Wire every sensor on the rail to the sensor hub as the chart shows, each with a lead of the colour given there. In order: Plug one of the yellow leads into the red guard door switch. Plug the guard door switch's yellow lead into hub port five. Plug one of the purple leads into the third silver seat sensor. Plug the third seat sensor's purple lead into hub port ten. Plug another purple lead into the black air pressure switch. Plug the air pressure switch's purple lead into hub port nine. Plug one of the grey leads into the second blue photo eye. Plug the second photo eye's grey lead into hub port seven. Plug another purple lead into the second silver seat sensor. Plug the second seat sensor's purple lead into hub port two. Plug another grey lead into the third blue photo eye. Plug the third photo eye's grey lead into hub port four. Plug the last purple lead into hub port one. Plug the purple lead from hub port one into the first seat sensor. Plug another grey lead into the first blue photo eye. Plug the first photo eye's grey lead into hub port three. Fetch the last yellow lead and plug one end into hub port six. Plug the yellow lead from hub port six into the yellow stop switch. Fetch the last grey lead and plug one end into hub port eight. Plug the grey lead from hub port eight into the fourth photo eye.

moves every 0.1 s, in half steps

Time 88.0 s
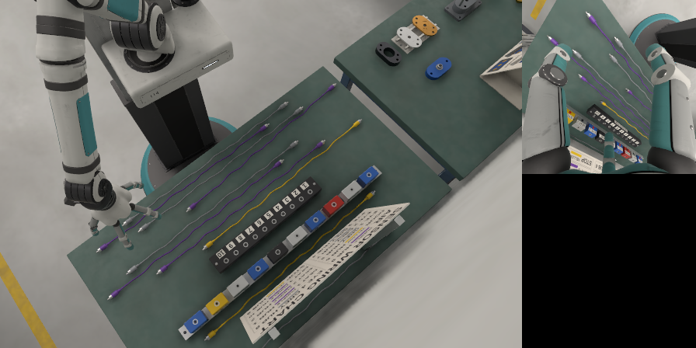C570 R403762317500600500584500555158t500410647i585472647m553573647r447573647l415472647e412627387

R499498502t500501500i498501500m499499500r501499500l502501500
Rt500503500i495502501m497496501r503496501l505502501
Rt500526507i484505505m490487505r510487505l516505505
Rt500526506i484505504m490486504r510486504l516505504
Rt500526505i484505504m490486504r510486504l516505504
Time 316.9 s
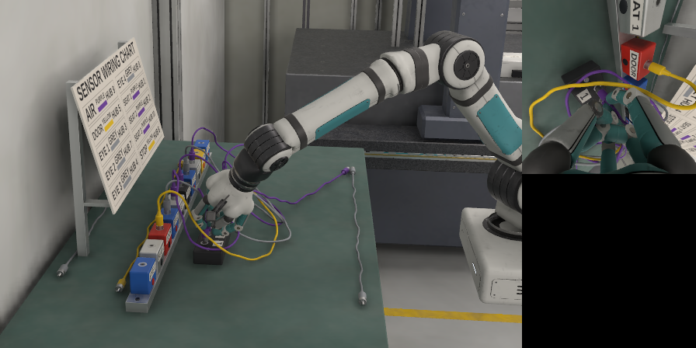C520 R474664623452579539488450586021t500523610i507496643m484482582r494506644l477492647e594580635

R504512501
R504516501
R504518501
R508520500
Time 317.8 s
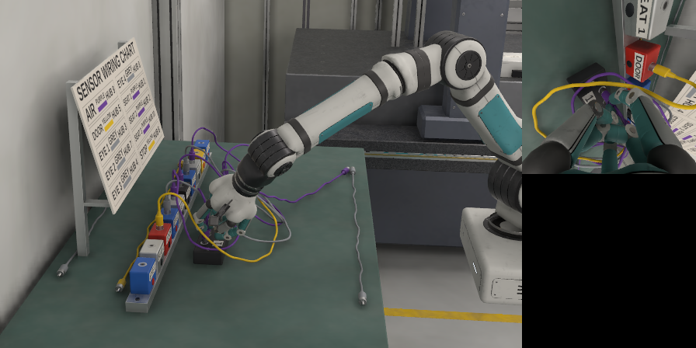C520 R476666622451578539488450586022t500523610i510499644m484482582r496510644l477492647e594580634

R500522508
R501522506
hold
R501518506
R496510509
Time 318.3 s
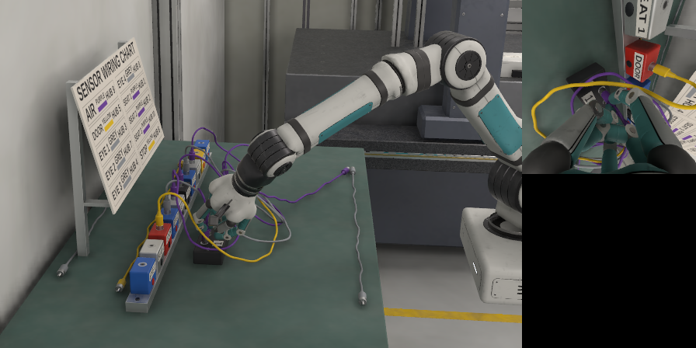C520 R476666623451578539488450586022t500523609i510499644m484482582r496509644l477492647e594580634

R493500512
R494500510
hold
hold
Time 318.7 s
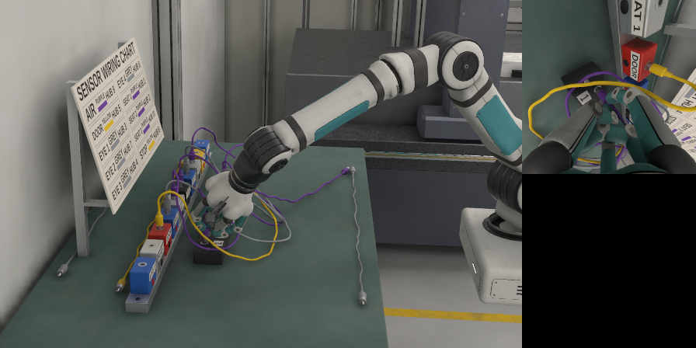C520 R474665624452579539488450586021t500523610i508495643m484482581r494506643l477492647e593580635

hold
R501508506
R501510506
R501514504
R501518504
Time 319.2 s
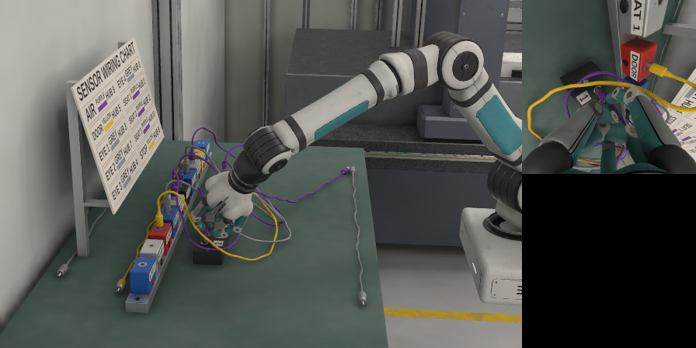C520 R474665624452578539488450586021t500523609i508496643m484482582r494506643l477492647e593580635

R503520503
R503524503
R503522503
R503520503
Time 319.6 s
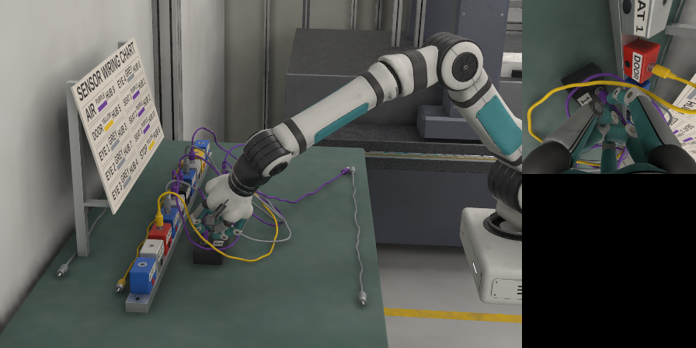C520 R474666624452578539488450586021t500523610i508497643m484482582r495507643l477492647e593581634

R503520503
hold
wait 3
R501514504
R501508504
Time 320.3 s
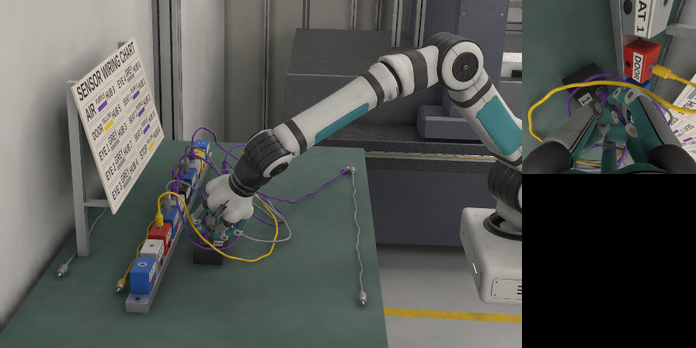C520 R474666624451578539488450586022t500523610i509498643m484482582r495508644l477492647e593581634

R501504504
R503500503
hold
R503502503
hold
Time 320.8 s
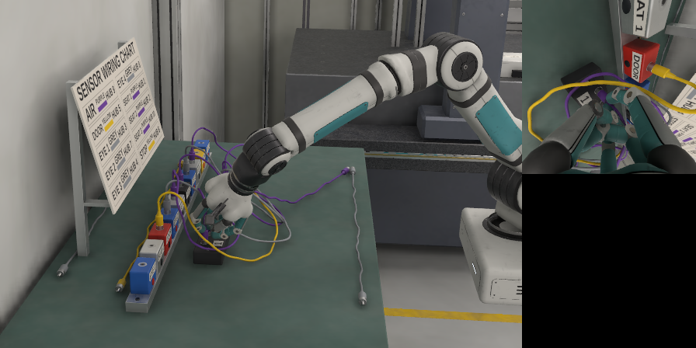C520 R474666624452579539488450586021t500523609i508495643m484482582r494506643l477492647e593581635

hold
Ri507498501r496506501
Ri507498500r496506500
hold
Ri508498501r496505500
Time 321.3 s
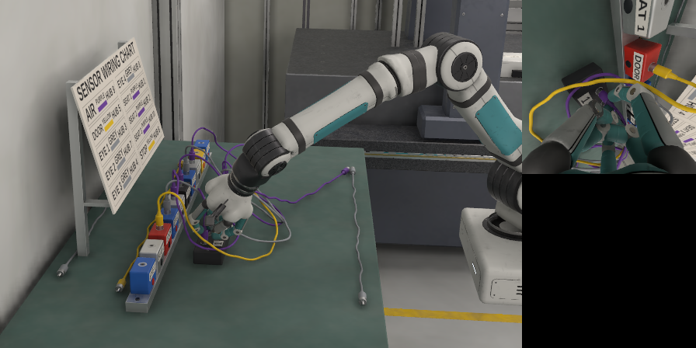C520 R474666624452579539488450586025t500523610i513494643m484482582r491511643l477492647e593581635

Ri503500503r500502502
Ri498502502r502499502
Ri495503501r503497501
Ri497502501r502498501
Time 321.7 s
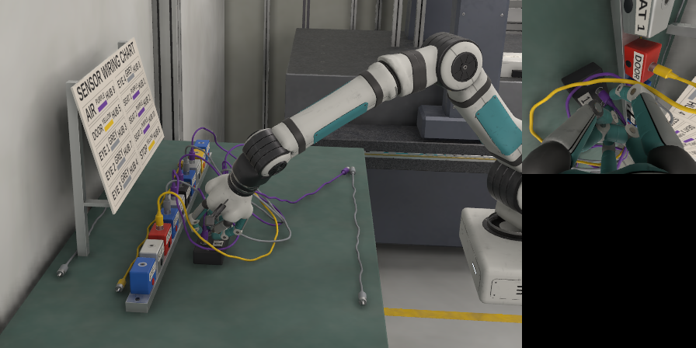C520 R474666624452579539488450586026t500523610i515494645m484482582r490512645l477492647e593581635

Rr501500501
hold
Ri500501502
Ri500501501
R506496499
R523486486i499501499
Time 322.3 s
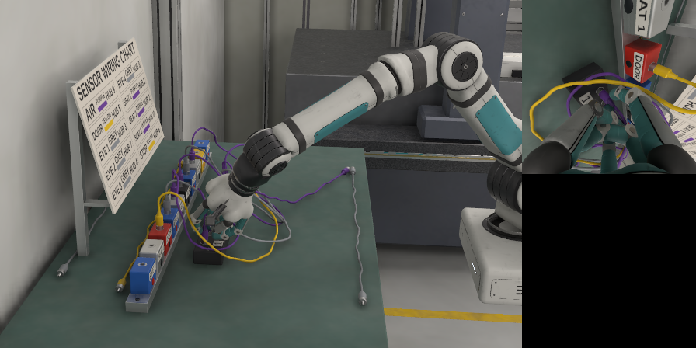C520 R474666624452579539488450586025t500523610i514496648m484482582r492512646l477492647e593580635

R542472471502498500500i499500498
R564448468507484496500
R581434478513472493500i500499500
R583438527520472487500
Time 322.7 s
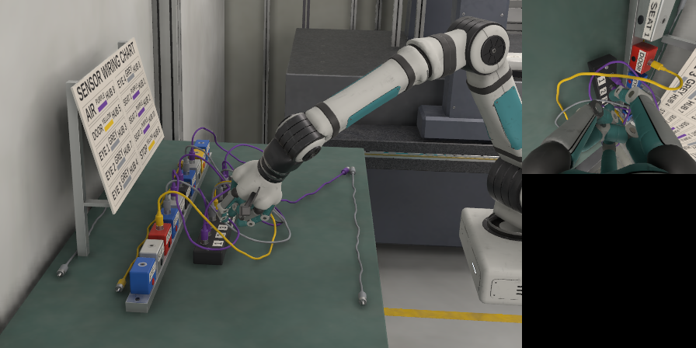C520 R489655618450578538474445579025t500523609i513496646m484482582r492512646l477492647e605573636

R574456579526474479500
R565470608531474474500
R562474615534472471500
R561476615536472469500
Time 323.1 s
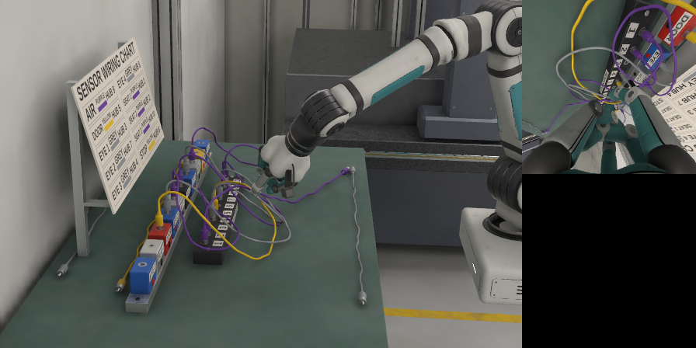C520 R504648641455577546448436557025t500523610i513495647m484482582r492512646l477492647e620566645

R559476616535470465500
R556478614534470463500
R556480612534470461500
R555484608533472459500
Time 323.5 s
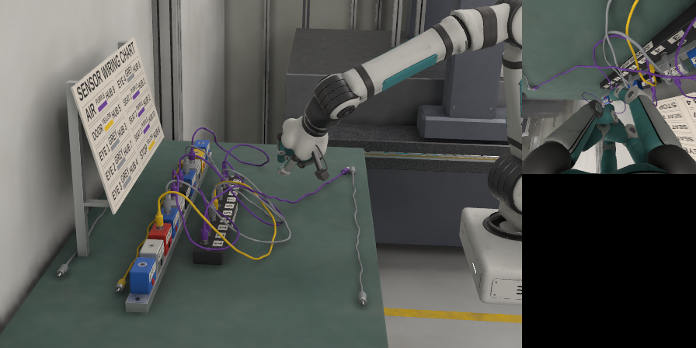C520 R515645662463575555424442529025t500523609i513495647m484482582r492512646l477492647e631563651

R552488607531474456500
R552496605528474454500
R550500605526476453500
R549506603523478449500
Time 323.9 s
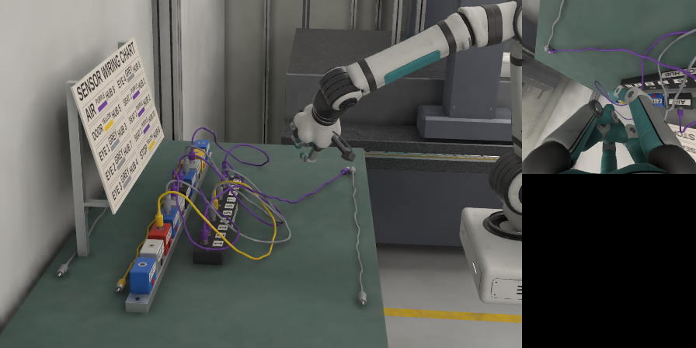C520 R527644687478573565404472500025t500523610i513495647m484482582r492512646l477492647e636562654

R549512603520480446500
R550516607516482445500
R551520611511484444500
R552528613507488443500
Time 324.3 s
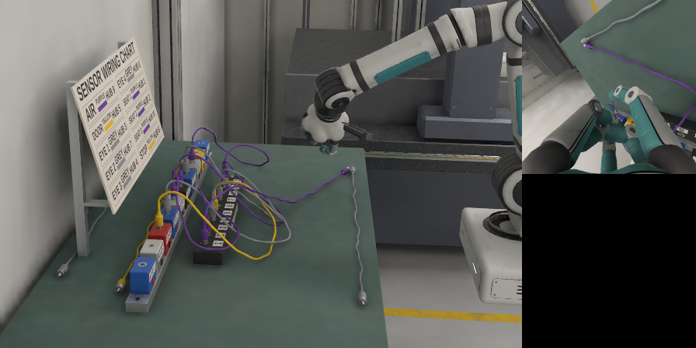C520 R539648710499571570402514485025t500523610i513495647m484482582r492512646l477492647e633563655

R552538613503490444500
R548554606499492445500
R544566596496496448500
R533568578492498457500
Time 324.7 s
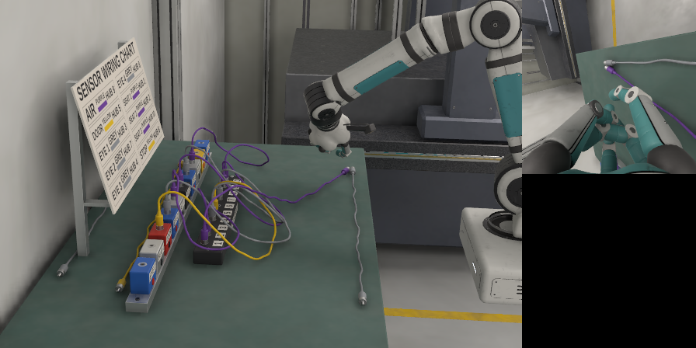C520 R549660732523568569416550479025t500523610i513495647m484482582r492512646l477492647e621565661

R527564559492500467500
R520550540495500479500
R514534525498500490500
R507516513
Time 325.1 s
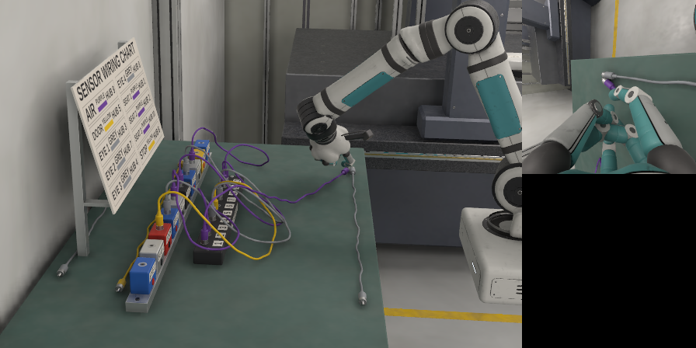C520 R553670740533567567423560477025t500523610i513495647m484482581r492512646l477492647e611569667

R503506505
R502500501500500500500
hold
hold
R508508515
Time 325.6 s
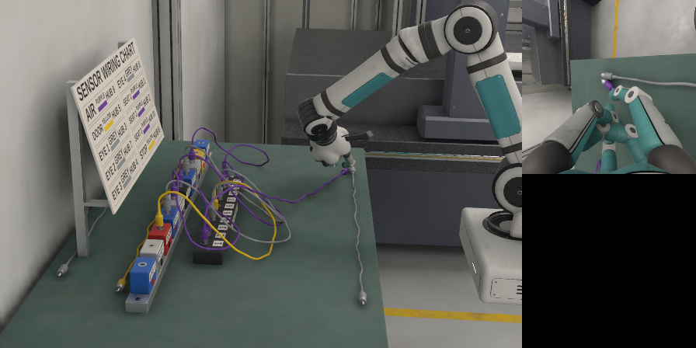C520 R553670740533567567423560477025t500523609i513495647m484482582r492512646l477492647e610569668

R515518527500502502500
R515528529500502500500
R511534522
R507532511
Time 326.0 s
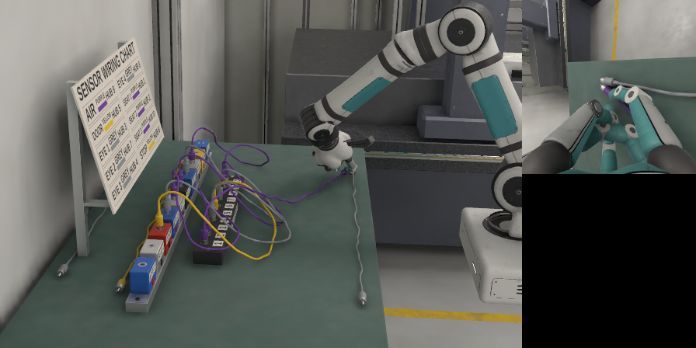C520 R555676745533567566423560478025t500523610i513495647m484482581r492512646l477492647e607571671

R505524503
R504512501
Ri502501500r500501501
Ri504503501r501504502
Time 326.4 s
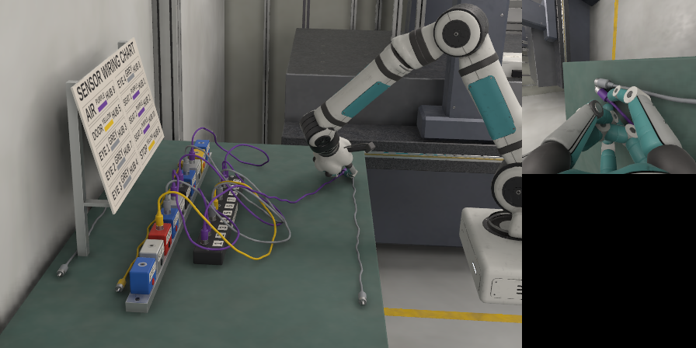C520 R556679746533567567423560478024t500523609i511494646m484482582r491509646l477492647e606572672

R502502501i506504502r503505503
Ri505506503r506503502
Ri488508492r511491492
hold
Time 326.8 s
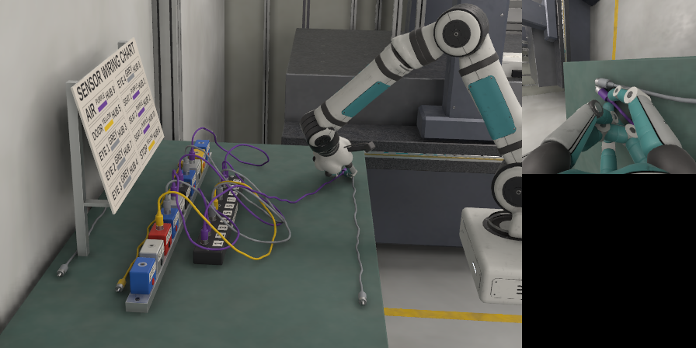C520 R556679746533567567423560478023t500523610i512495646m484482582r493508647l477492647e606572672

Ri491506493r507494494
Ri494507495r508496495
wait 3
R502500500
hold
hold
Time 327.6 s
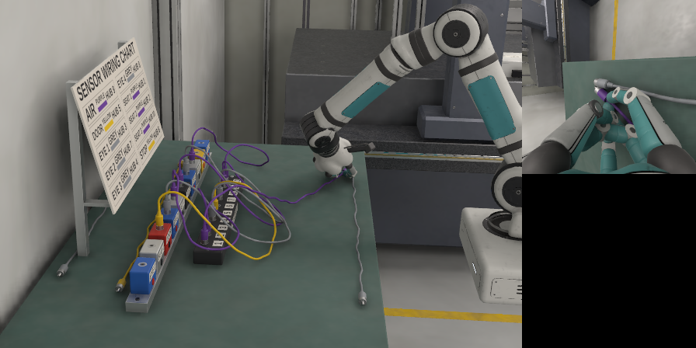C520 R556679746533567567423560478021t500523610i509496644m484482582r495506644l477492647e606572672

R499474494501500504500
R495444487502500510500
R489416470503500522500
R482404449504498532500
